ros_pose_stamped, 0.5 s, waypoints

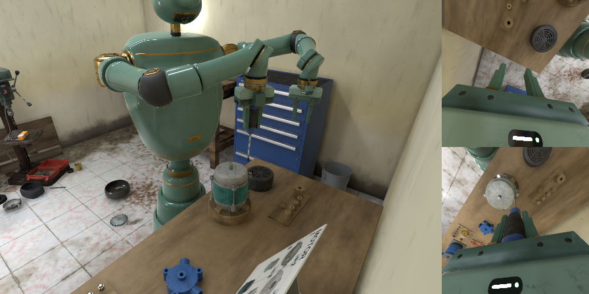R 413 63 356, -1 0 -100, 28 96 0, 29. L 392 338 311, 0 0 -100, -86 -50 0, 40. Base. Camera 971 -456 676, -72 52 -47, 58 82 1
right_pose: {position: {x: 0.4127, y: 0.0630, z: 0.3560}, orientation: {x: -0.141, y: -0.990, z: 0.002, w: 0.003}}
right_gripper: {position: 0.0289}
left_pose: {position: {x: 0.3916, y: 0.3376, z: 0.3115}, orientation: {x: -0.867, y: 0.498, z: 0.001, w: 0.002}}
left_gripper: {position: 0.0396}
base: {forward: 0.0000, left: 0.0000, turn_left: 0.000}

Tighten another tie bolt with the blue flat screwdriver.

right_pose: {position: {x: 0.4144, y: 0.0747, z: 0.3312}, orientation: {x: 0.341, y: -0.940, z: 0.001, w: -0.001}}
right_gripper: {position: 0.0189}
left_pose: {position: {x: 0.3913, y: 0.3372, z: 0.3116}, orientation: {x: -0.867, y: 0.498, z: 0.001, w: 0.002}}
